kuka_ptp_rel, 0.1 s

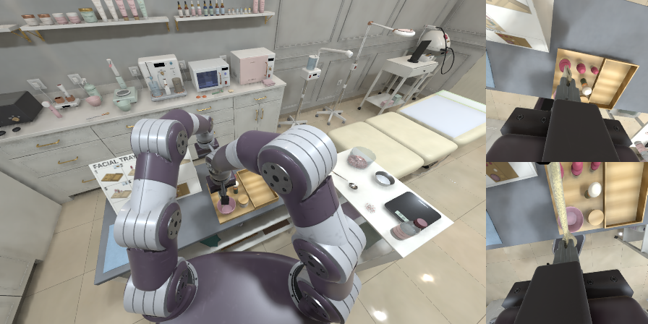R joints -43 23 4 109 -4 37 22, 367 86 234, 13 6 -99, 41 -91 0, 4. L joints -5 32 10 82 -3 52 30, 532 158 230, 5 3 -100, 40 -91 -1, 4. Torso joints 788. Base. Head 0 48. Camera 21 2 803, 67 0 -74, 0 -100 0

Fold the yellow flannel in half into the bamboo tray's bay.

R: PTP_REL {A1 -0.15, A2 0.11, A3 -0.03, A4 -0.14, A5 -0.10, A6 0.11, A7 0.21}
R: GRIP(0.0)
L: PTP_REL {A1 0.14, A2 -0.06, A3 0.03, A4 0.08, A5 0.07, A6 -0.07, A7 -0.18}
L: GRIP(0.0)
SET_base({forward 11.3, left -25.3, turn_left -0.07})
